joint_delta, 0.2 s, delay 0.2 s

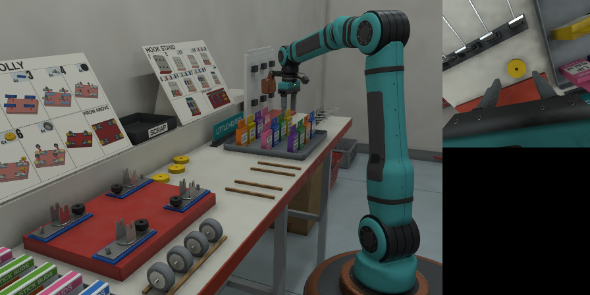R joints 46 6 99 0 75 -33, 515 -469 76, 0 1 -100, 22 97 1, 66. Base. Camera 38 1196 447, 41 -86 -30, -90 -43 -2

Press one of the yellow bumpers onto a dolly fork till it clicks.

R500503515500480500500
